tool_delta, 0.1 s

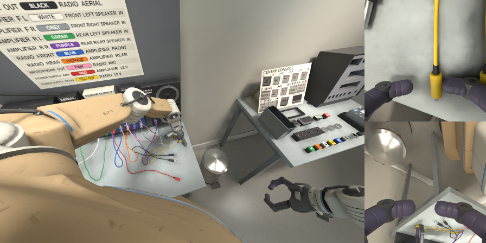R 325 543 97, -33 90 29, -66 0 -75, 20, tips 0 -19 130, 0 18 131. L -6 709 408, 19 98 -9, -56 18 81, 31, tips 0 27 131, 0 -21 131. Base. Head 26 50. Camera 714, 0 77 63, 100 0 0

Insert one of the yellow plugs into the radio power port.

R500500500500500500501t500500500i500500500 L504500502494500501496t500495499i500499500 B500500500
